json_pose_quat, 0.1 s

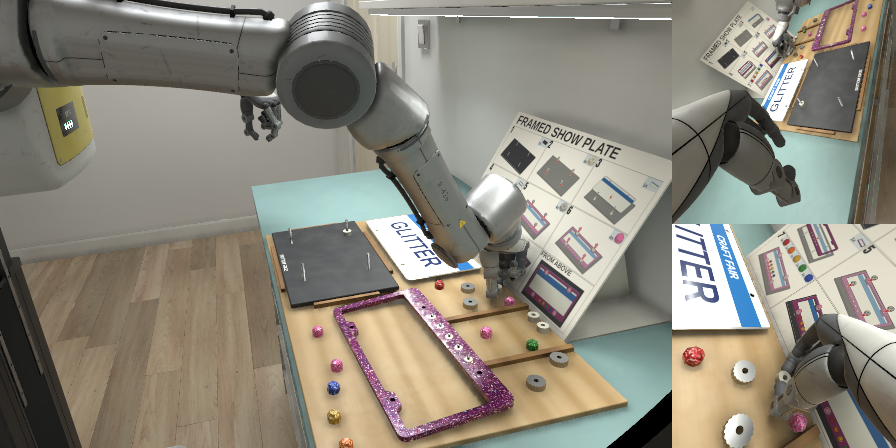R 780 -126 12, 1 1 -100, 70 71 1, 2, tips 18 39 122, 18 67 123, 7 47 74, -11 43 65. L 430 387 211, 0 0 -100, -71 70 0, 14, tips 16 -29 122, 18 -72 123, 7 -47 80, -11 -43 72. Base. Camera 364 -862 500, 17 91 -39, 98 -21 -7
{"right": {"position": [0.780, -0.126, 0.012], "rotation": [0.002, 0.380, 0.925, 0.006], "gripper": 0.002, "thumb": [0.018, 0.039, 0.122], "index": [0.018, 0.067, 0.123], "middle": [0.007, 0.047, 0.074], "ring": [-0.011, 0.043, 0.065]}, "left": {"position": [0.430, 0.387, 0.211], "rotation": [0.001, 0.385, -0.923, -0.001], "gripper": 0.014, "thumb": [0.016, -0.029, 0.122], "index": [0.018, -0.072, 0.123], "middle": [0.007, -0.047, 0.080], "ring": [-0.011, -0.043, 0.072]}, "base": [0.000, 0.000, 0.000]}

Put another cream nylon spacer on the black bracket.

{"right": {"position": [0.780, -0.127, 0.011], "rotation": [0.002, 0.380, 0.925, 0.004], "gripper": 0.000, "thumb": [0.018, 0.045, 0.120], "index": [0.019, 0.059, 0.121], "middle": [0.007, 0.047, 0.071], "ring": [-0.011, 0.044, 0.062]}, "left": {"position": [0.430, 0.386, 0.212], "gripper": 0.015, "middle": [0.006, -0.047, 0.081]}}
